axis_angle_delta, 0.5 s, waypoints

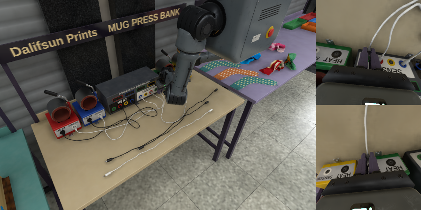R 447 -87 850, 30 0 -95, 0 100 0, 11. L 450 83 852, 36 0 -93, -1 100 0, 10. Base. Camera -450 789 1730, 59 -46 -66, -61 -79 0

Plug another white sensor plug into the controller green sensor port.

right position: 0.0 0.0 0.0; gripper: 0.0
left position: 0.3 0.1 0.0; rotation: -0.02 -0.10 -0.99 0.5; gripper: 0.0
base: 0.0 0.0 0.0
